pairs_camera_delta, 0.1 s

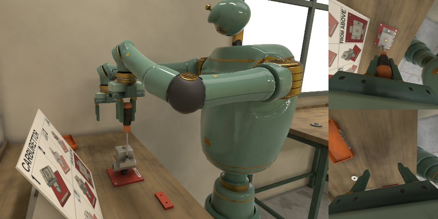R -262 36 1045, -3 97 24, 90 -7 43, 80. L -127 28 758, -3 97 23, 85 -10 52, 29. Base. Camera 444, 3 -97 -23

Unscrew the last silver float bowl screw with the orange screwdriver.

R: position x=+0 y=+0 z=+0 | L: position x=+1 y=+2 z=+0 rotation rx=+0.3 ry=-11.7 rz=-2.8 grip=-29 | base forward=+0 left=+0 turn_left=+0.0
